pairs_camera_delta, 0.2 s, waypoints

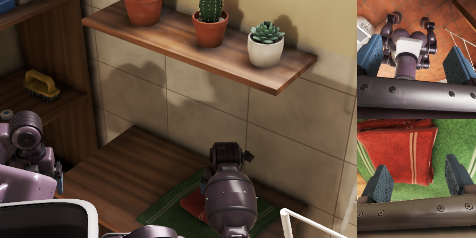R 115 214 1641, -4 69 72, 80 45 -39, 80. L -340 167 1429, 2 82 58, 99 -8 9, 94. Camera 1988, -2 -82 -57

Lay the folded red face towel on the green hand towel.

R: position x=-15 y=-34 z=-17 rotation rx=-0.2 ry=+0.0 rz=-0.1 | L: position x=+0 y=+0 z=+0
